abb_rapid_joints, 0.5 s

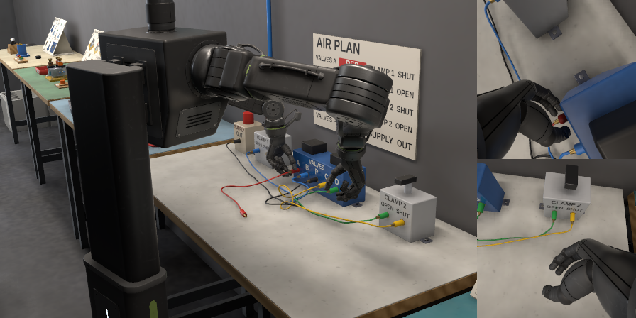R joints 66 93 -95 134 71 -55 94, 314 -280 151, -27 61 -75, 62 -48 -62, 24, tips 13 21 105, 20 58 106, 6 58 105, -8 34 56, -18 33 50. L joints 68 28 -96 71 81 -63 133, 558 93 50, -1 -70 -71, -5 -71 70, 24, tips 13 -21 104, 20 -58 105, 5 -58 105, -9 -34 55, -19 -34 48. Torso joints 863. Base. Camera -730 -1135 688, 62 71 -32, 74 -67 -5
T_ROB_R: MoveAbsJ [65.9,92.8,-94.8,134.4,71.4,-54.6,93.7], vmax, fine, tool0;
T_ROB_R: g_MoveTo 24.3;
T_ROB_R: Set_thumb [12.6,21.0,104.5];
T_ROB_R: Set_index [20.0,57.9,105.5];
T_ROB_R: Set_middle [5.6,58.1,105.1];
T_ROB_R: Set_ring [-8.0,34.2,55.6];
T_ROB_R: Set_little [-18.1,32.7,50.2];
T_ROB_L: MoveAbsJ [68.2,27.5,-95.5,70.8,80.7,-62.8,132.7], vmax, fine, tool0;
T_ROB_L: g_MoveTo 24.4;
T_ROB_L: Set_thumb [12.6,-20.9,104.2];
T_ROB_L: Set_index [19.6,-58.0,105.1];
T_ROB_L: Set_middle [5.4,-57.9,105.1];
T_ROB_L: Set_ring [-8.7,-33.6,55.0];
T_ROB_L: Set_little [-18.5,-33.6,47.7];
Set_torso [862.6];
Set_base [0.0,0.0,0.0];

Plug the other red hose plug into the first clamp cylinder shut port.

T_ROB_R: MoveAbsJ [65.9,92.9,-94.8,134.4,71.4,-54.6,93.7], vmax, fine, tool0;
T_ROB_R: g_MoveTo 24.5;
T_ROB_R: Set_thumb [12.6,21.1,104.5];
T_ROB_R: Set_index [19.6,58.4,105.7];
T_ROB_R: Set_middle [5.7,57.8,105.4];
T_ROB_R: Set_ring [-8.0,34.2,55.8];
T_ROB_R: Set_little [-17.8,32.9,49.7];
T_ROB_L: MoveAbsJ [70.9,35.7,-98.4,87.3,67.5,-61.5,145.6], vmax, fine, tool0;
T_ROB_L: g_MoveTo 24.8;
T_ROB_L: Set_thumb [12.6,-20.5,104.5];
T_ROB_L: Set_index [19.4,-58.1,105.1];
T_ROB_L: Set_middle [5.4,-58.3,105.4];
T_ROB_L: Set_ring [-8.7,-33.7,55.1];
T_ROB_L: Set_little [-18.1,-33.6,49.2];
Set_base [0.1,0.0,0.0];
